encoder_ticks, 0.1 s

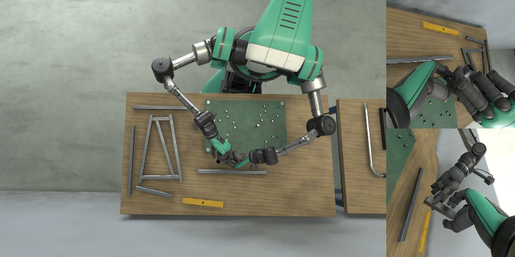R joints 105 58 -72 112 85 -44 -35, 602 -101 223, 70 6 -71, 13 97 22, 40, tips 15 19 124, 24 74 125, 6 74 125, -10 41 63, -21 40 57. L joints 99 29 -69 87 96 -64 96, 576 -82 184, -31 -86 -40, -77 -2 64, 14, tips 15 -32 123, 23 -61 125, 5 -61 125, -10 -43 56, -22 -42 51. Torso joints 151. Base. Camera 616 -229 1200, -12 -2 -99, -22 97 0
3239,2713,1234,3321,3012,1546,1652,40,15,19,124,24,74,125,6,74,125,-10,41,63,-21,40,57,3169,2375,1263,3040,3142,1319,3135,14,15,-32,123,23,-61,125,5,-61,125,-10,-43,56,-22,-42,51,151,0,0,2048

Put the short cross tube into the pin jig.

3244,2720,1238,3331,3016,1539,1657,40,15,18,124,24,75,125,6,75,125,-10,41,65,-21,39,60,3169,2375,1263,3041,3142,1319,3136,0,18,-58,112,21,-46,120,5,-49,120,-10,-43,56,-21,-41,51,151,0,0,2048
